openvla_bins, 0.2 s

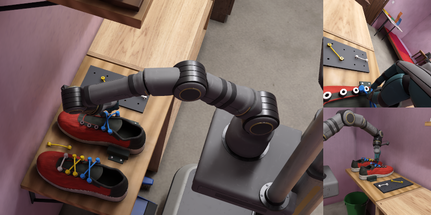R -167 14 1642, -8 48 87, 85 -43 31, 2, tips 13 29 104, 13 49 106, 5 37 62. Base. Camera 1515, 11 -54 -84

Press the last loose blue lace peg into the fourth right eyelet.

128 128 128 128 128 128 4 128 128 128 128 128 128 128 128 128 128 128 128
